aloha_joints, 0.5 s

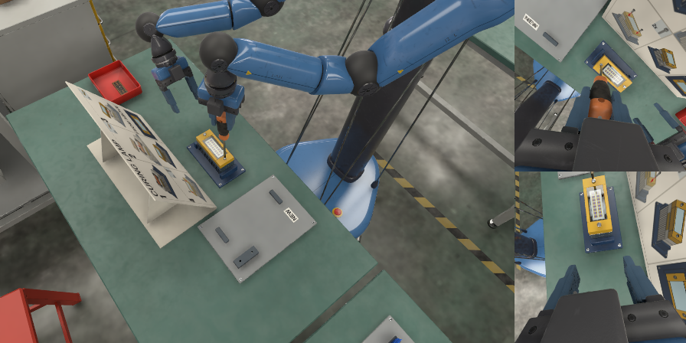R joints 26 21 67 32 -103 -113, 512 -296 952, 0 57 -82, 100 0 0, 68. L joints -35 34 75 0 -110 66, 524 -99 1078, -1 1 -100, 51 -86 -1, 31. Torso joints 845. Base. Camera 844 347 1824, -35 -34 -88, -76 65 5
[-0.619, 0.597, 1.316, -0.002, -1.922, 1.148, 0.33, 0.450, 0.363, 1.174, 0.558, -1.792, -1.965, 0.72, 0.845, 0.000, 0.000, 0.000]

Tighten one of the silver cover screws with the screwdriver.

[-0.620, 0.592, 1.308, -0.002, -1.910, 1.149, 0.00, 0.450, 0.363, 1.174, 0.558, -1.792, -1.965, 0.72, 0.845, 0.000, 0.000, 0.000]
